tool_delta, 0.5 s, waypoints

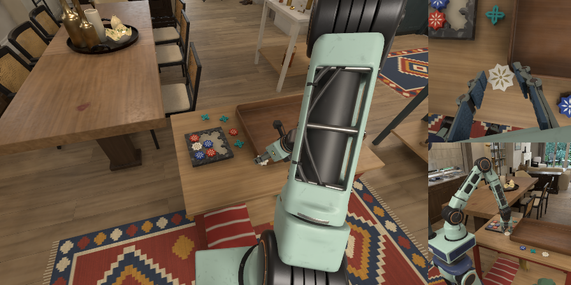R 205 664 482, -24 90 37, 82 -1 57, 53. Base. Camera 762, 0 76 65, 100 0 0

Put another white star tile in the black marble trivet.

R629430567520502462490 B500500500
